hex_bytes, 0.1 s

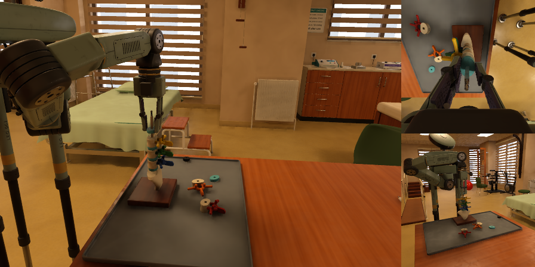R -145 254 834, 0 100 0, -100 0 9, 27. Base. Camera 501, 1 32 95, 100 -2 0

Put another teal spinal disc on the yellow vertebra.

80580381F800800800D1C800800800
